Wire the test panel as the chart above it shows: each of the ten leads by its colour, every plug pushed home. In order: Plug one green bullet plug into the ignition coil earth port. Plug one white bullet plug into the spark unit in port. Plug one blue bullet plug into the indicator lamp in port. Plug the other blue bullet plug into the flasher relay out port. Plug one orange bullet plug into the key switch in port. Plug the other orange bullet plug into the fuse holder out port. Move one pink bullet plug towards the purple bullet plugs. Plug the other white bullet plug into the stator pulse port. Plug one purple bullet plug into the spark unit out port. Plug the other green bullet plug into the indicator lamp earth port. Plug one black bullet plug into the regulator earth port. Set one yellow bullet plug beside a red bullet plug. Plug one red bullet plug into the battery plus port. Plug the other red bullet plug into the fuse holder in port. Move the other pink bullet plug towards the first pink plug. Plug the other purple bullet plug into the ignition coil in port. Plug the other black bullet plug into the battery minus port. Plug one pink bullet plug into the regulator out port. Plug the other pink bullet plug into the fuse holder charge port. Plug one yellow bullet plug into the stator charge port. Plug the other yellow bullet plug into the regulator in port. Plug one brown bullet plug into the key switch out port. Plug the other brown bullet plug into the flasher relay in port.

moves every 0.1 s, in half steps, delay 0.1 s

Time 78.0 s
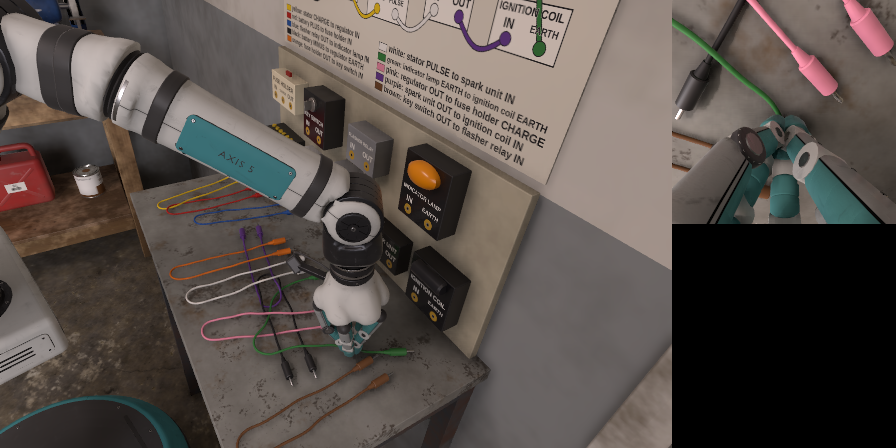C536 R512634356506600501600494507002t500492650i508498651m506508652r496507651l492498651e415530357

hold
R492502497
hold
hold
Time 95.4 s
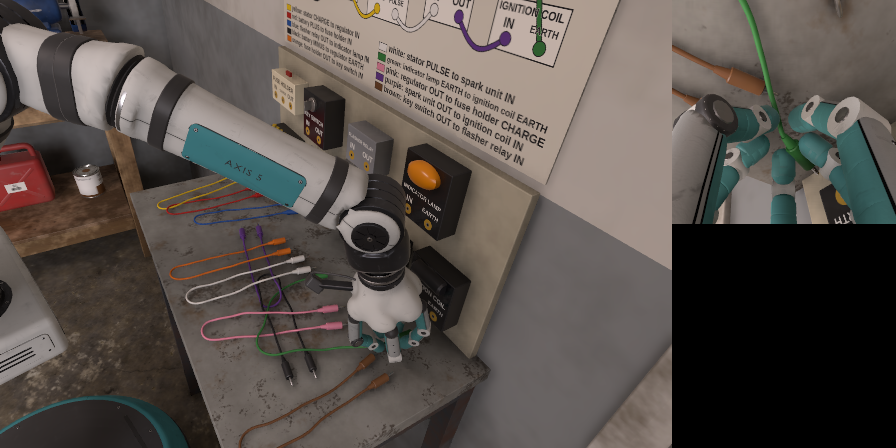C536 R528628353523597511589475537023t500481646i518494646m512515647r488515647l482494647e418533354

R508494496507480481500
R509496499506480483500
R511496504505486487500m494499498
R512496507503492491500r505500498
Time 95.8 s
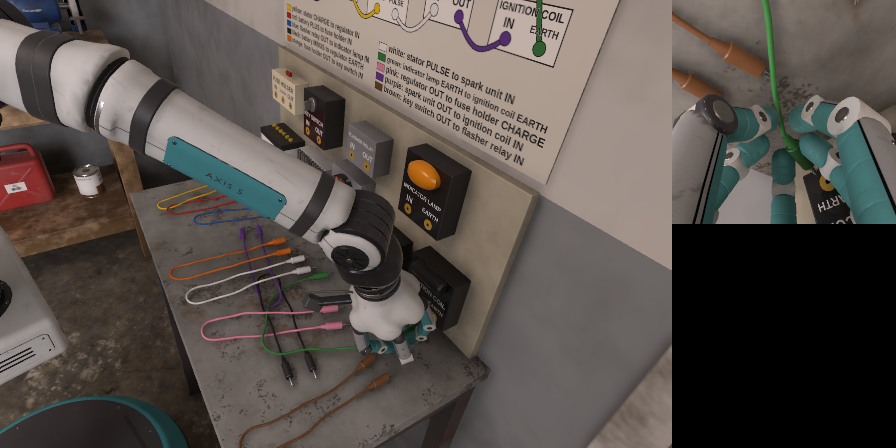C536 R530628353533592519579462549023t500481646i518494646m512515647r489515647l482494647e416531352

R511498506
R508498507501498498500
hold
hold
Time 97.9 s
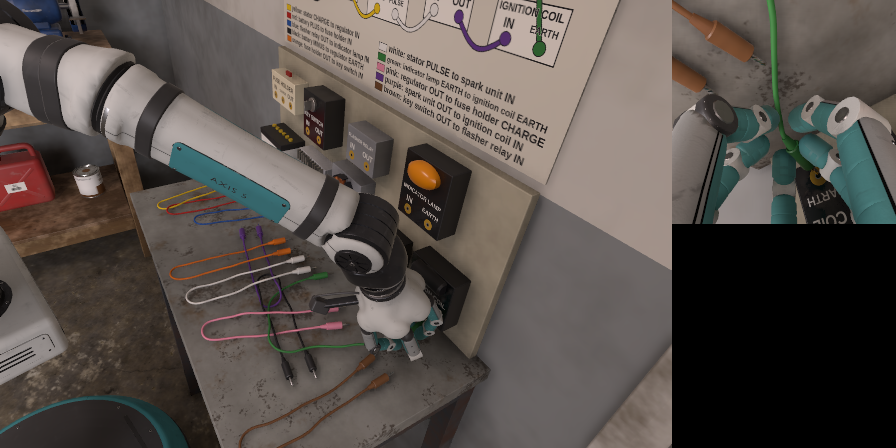C536 R533628355535591521576459550023t500481646i518494646m511516646r488516647l482494647e417532352

hold
hold
hold
Rr507498497
hold
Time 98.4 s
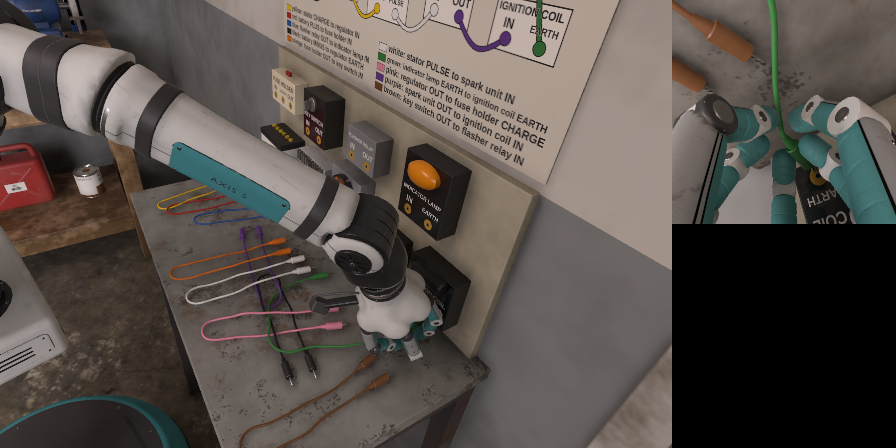C536 R533628355535591521576459550023t500481646i518494646m511516647r488516647l482494647e417532352

hold
hold
hold
hold
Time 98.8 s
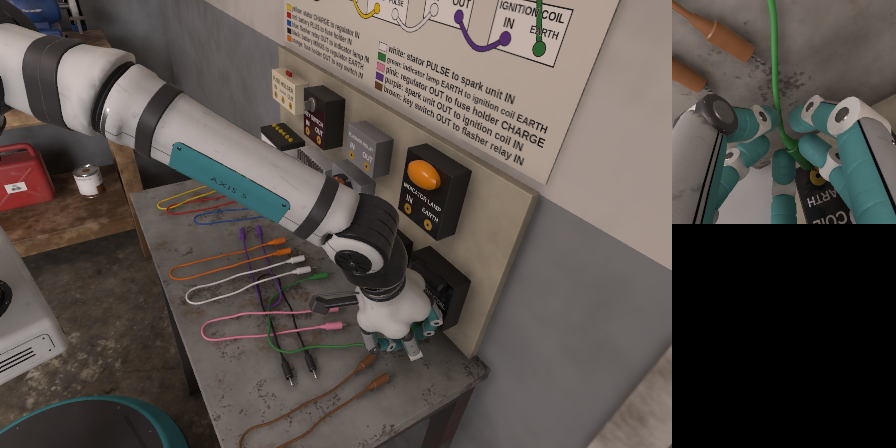C536 R533628355535591521576459550023t500481646i518494646m511515647r489515647l482494647e417532352

R500494500
Rr507499497
R500496500
hold
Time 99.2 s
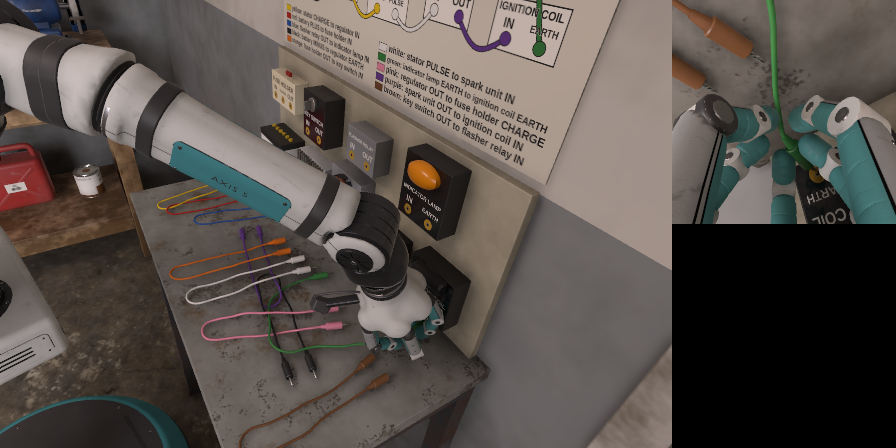C536 R533627355535591521576459550023t500481646i518494646m511515647r489515647l482494647e417532352

R499496502
R499496502
R499498502
Rr508499497
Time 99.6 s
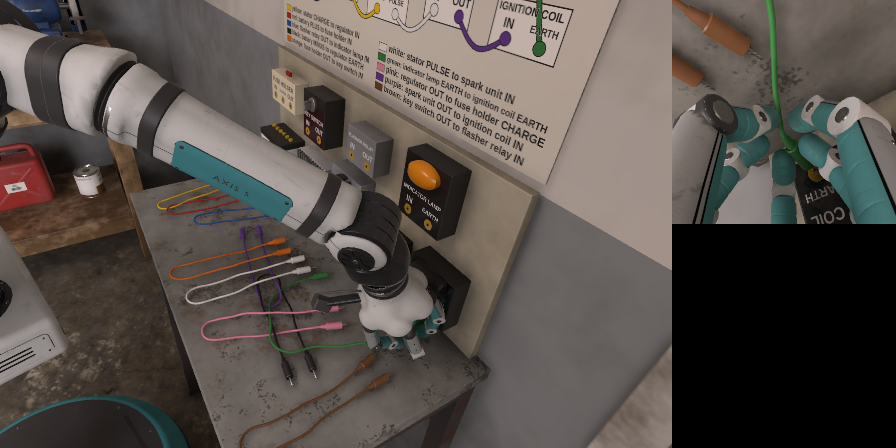C536 R534627355535591521576459550023t500481646i518494646m511515647r489515646l482494647e417532352

R500496500
R500496500
R499498502
R499498502
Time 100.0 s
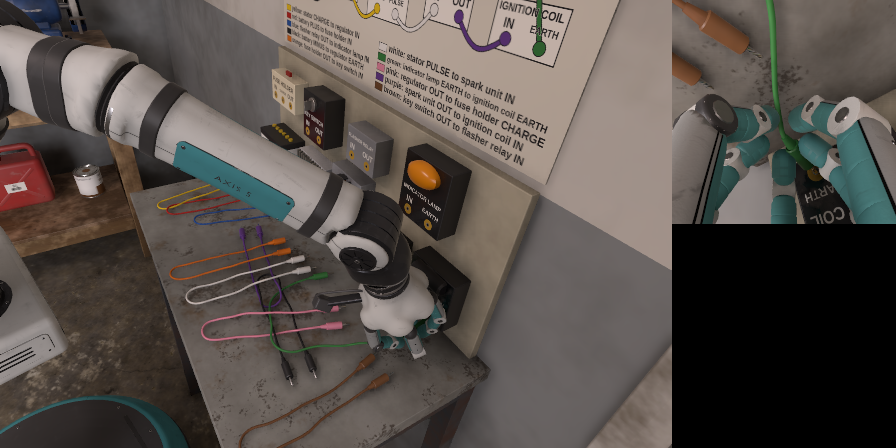C536 R534627356535591521576459550022t500481646i518494646m511515647r489515646l482494647e418532353

R499498502
R502498501r508499498
hold
R498498499
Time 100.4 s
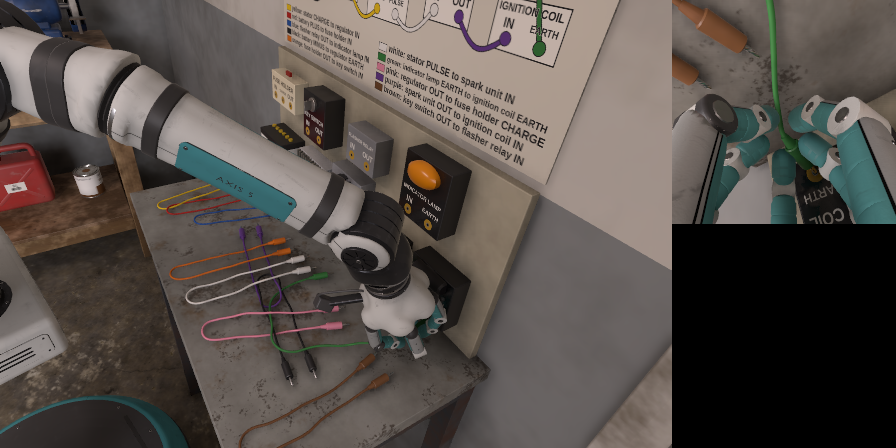C536 R535627356535591521576459550021t500481646i518494646m512514647r489514646l482494647e418533353

hold
Rr507500498
hold
R497496501
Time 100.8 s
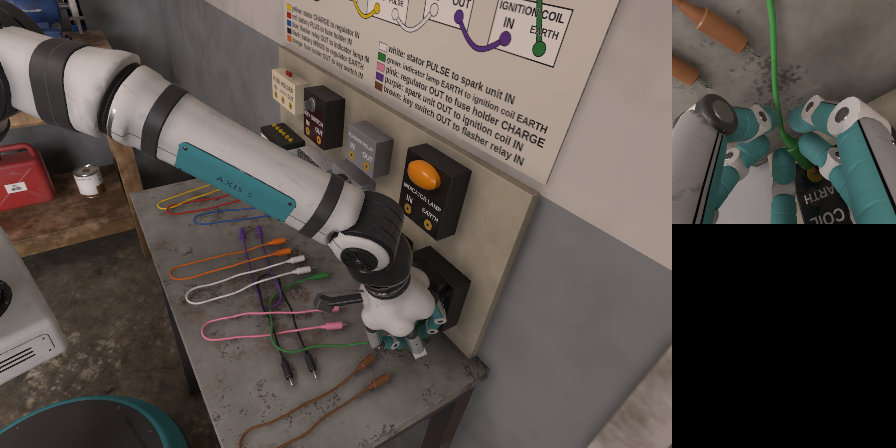C536 R534627356535591521576459550022t500481646i518494646m512514647r489514646l482494647e418533353

Rm492500497r507501498
hold
R498498499m491500498r507501499
hold
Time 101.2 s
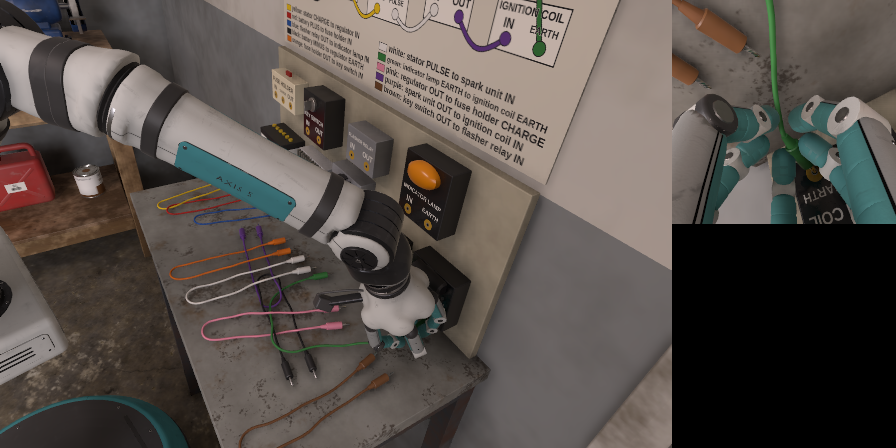C536 R534627356535591521576459550022t500481646i518494646m512515646r489515646l482494647e418533353

Rm491500498
Rr507501498
Rm491501497
hold
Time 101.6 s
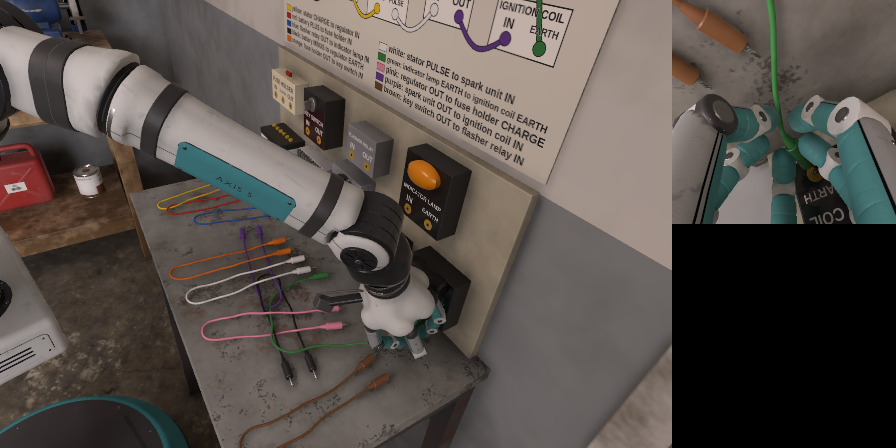C536 R534627356535591521576459550022t500481646i518494646m511515647r489515647l482494647e418533353

hold
hold
hold
Rr507501498
hold
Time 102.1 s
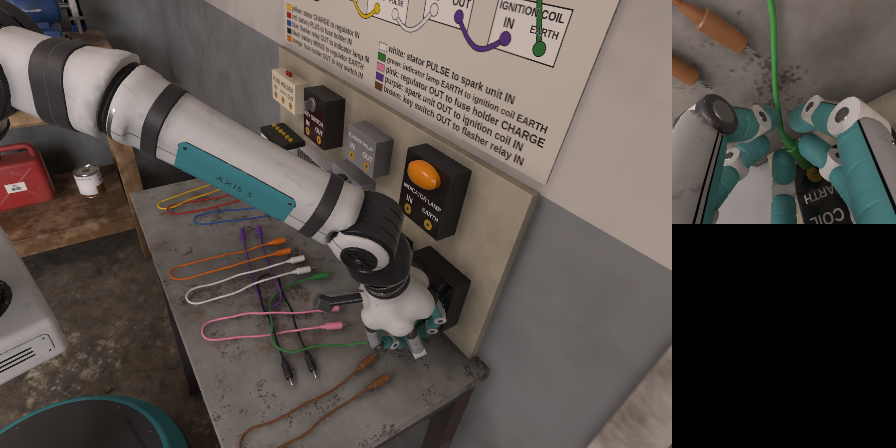C536 R534627356535591521576459550022t500481646i518494646m511515646r489515646l482494647e418533353

Rm491501498
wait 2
Rr507502499
R498496499501500498500
R498494499501500496500
R498492499502500494500
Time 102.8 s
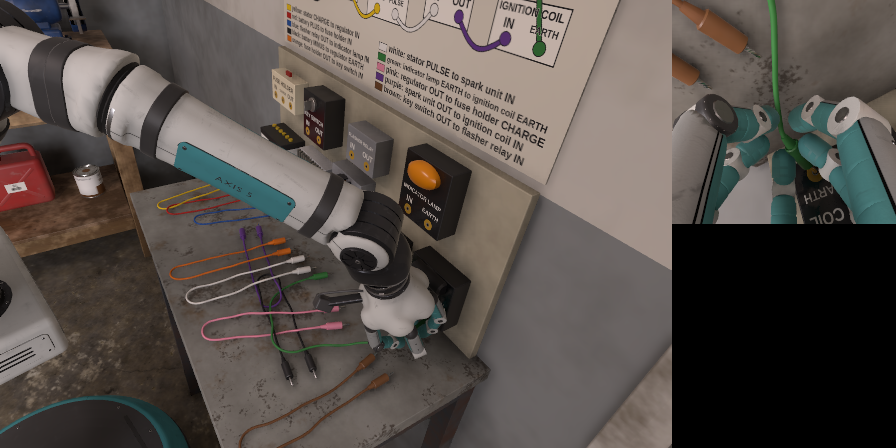C536 R534627356536591521576459550022t500481646i518494646m511515646r489515647l482494647e418532353

R497492501504500495500
R497492501504500495500
R498494499504500495500t500500501m492501498
R498496499505500493500
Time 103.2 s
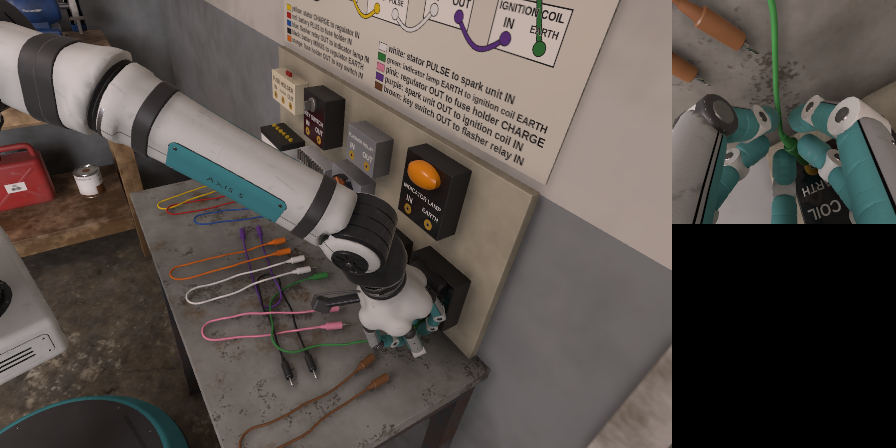C536 R534626356539589523574455549022t500481646i518494646m510515646r489516647l482494647e416531352

R498496499503500492500r507500498
R500494500503500492500m494500499
R499496502505500493500r506500498
Rr506500498
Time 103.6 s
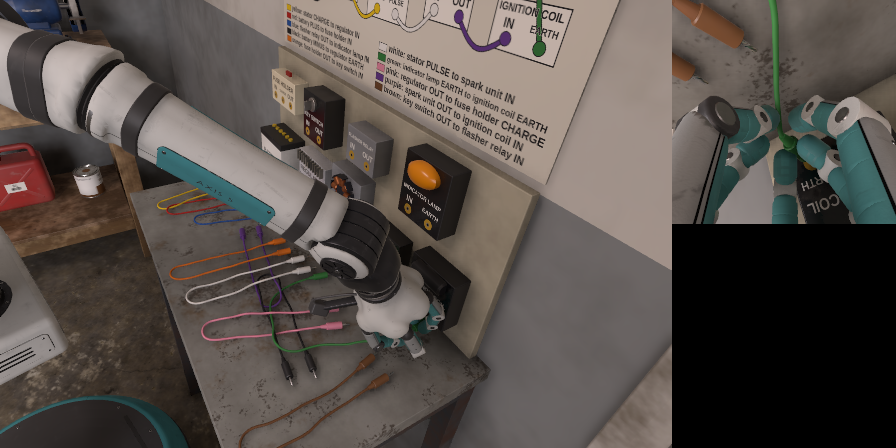C536 R534626356543587525572450548022t500481647i518494646m510516647r489516647l482494647e415530352

hold
Rt500500499m495501498
Rr506499498
R497494501499500502500
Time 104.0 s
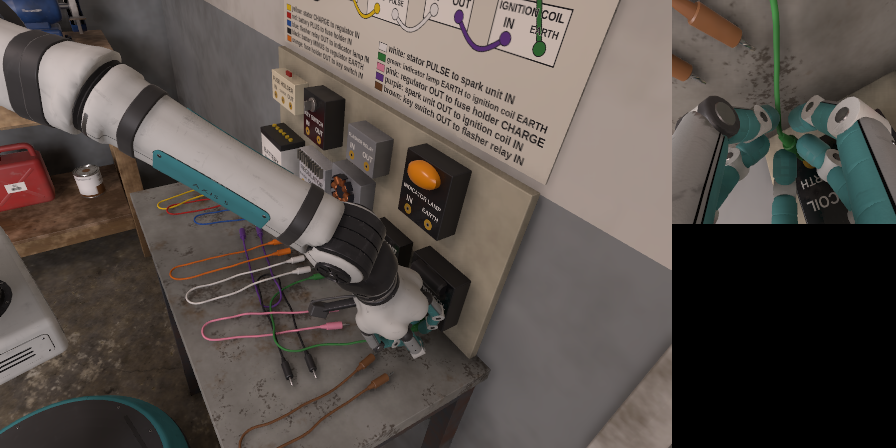C536 R534626356544586526571449548022t500481647i518494646m510515647r489516647l482494647e415530352

R497492501497502508500t500501500m495501499
R499492502494502511500
R499490502493502512500m495500499
R500490500494500511500m496500499r505499498
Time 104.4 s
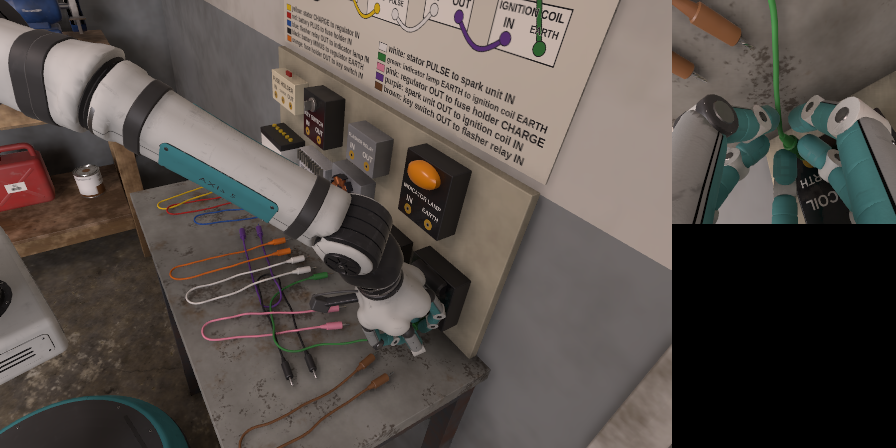C536 R534625356540588524574453548022t500481647i518494646m510516647r489516647l482494647e415531352

R501490498494500511500
R498492499495500507500
R499496502
Rr505498498
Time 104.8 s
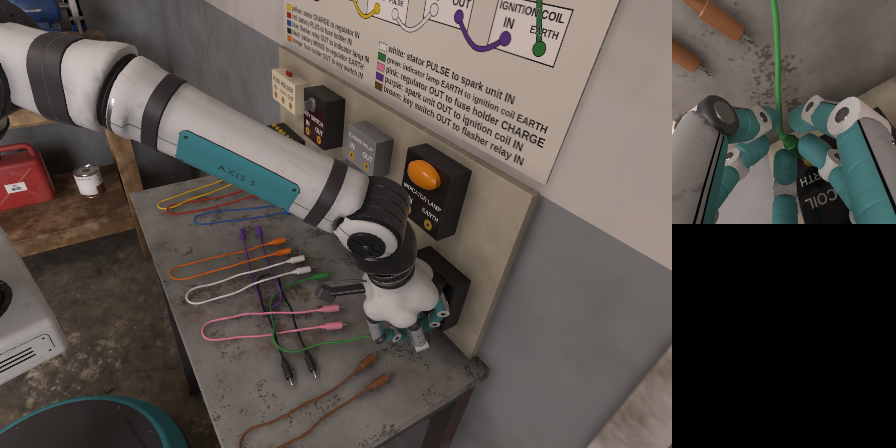C536 R534624356533592520578461550022t500481647i518494646m511516647r490516647l482494647e418532353

R499496502500500500500
R501496503r504499498
Rm496500498r504499498
R501498503
